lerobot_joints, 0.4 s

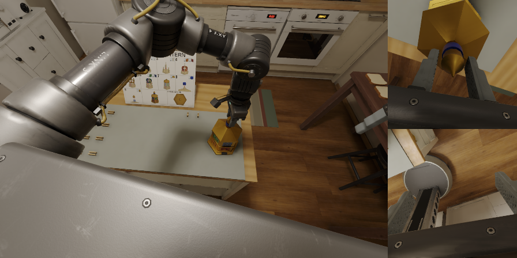R joints -26 135 30 127 -60 28 157, 403 -378 433, 0 0 -100, 0 -100 0, 110. L joints 96 -7 -110 81 -70 8 108, 501 -35 224, 1 0 -100, 95 32 1, 37. Torso joints 871. Base. Head 15 59. Camera 115 17 751, 49 13 -86, 26 -97 0
{"right_j1.pos": -25.6, "right_j2.pos": 135.2, "right_j3.pos": 29.7, "right_j4.pos": 127.3, "right_j5.pos": -60.4, "right_j6.pos": 28.1, "right_j7.pos": 156.8, "right_grip.pos": 100, "left_j1.pos": 95.6, "left_j2.pos": -7.5, "left_j3.pos": -110.3, "left_j4.pos": 80.8, "left_j5.pos": -70.1, "left_j6.pos": 8.5, "left_j7.pos": 107.6, "left_grip.pos": 34, "t1.pos": 871.3, "forward.pos": 0.0, "left.pos": 0.0, "turn_left.pos": 0.0, "pan.pos": 14.9, "tilt.pos": 59.2}

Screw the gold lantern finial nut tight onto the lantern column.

{"right_j1.pos": -25.6, "right_j2.pos": 135.2, "right_j3.pos": 29.7, "right_j4.pos": 127.3, "right_j5.pos": -60.4, "right_j6.pos": 28.1, "right_j7.pos": 156.8, "right_grip.pos": 100, "left_j1.pos": 97.0, "left_j2.pos": -8.1, "left_j3.pos": -112.8, "left_j4.pos": 81.0, "left_j5.pos": -67.6, "left_j6.pos": 10.3, "left_j7.pos": 127.8, "left_grip.pos": 0, "t1.pos": 871.0, "forward.pos": -0.1, "left.pos": 0.0, "turn_left.pos": 0.0, "pan.pos": 14.8, "tilt.pos": 59.2}
